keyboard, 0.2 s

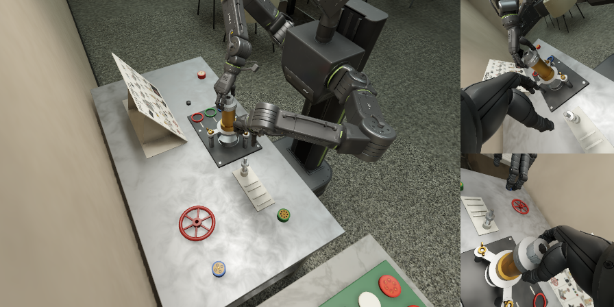R -13 691 765, 2 100 -1, -59 0 -80, 57, tips 12 4 105, 19 76 105, 4 73 105, -9 36 47, -18 35 43. L 57 667 576, 0 100 0, 47 0 -88, 66, tips 12 0 105, 20 -79 106, 5 -79 106, -8 -34 56, -18 -33 50. Base. Camera 916, 0 80 60, 100 0 0

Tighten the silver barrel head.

R> d1 w1 e8 x15
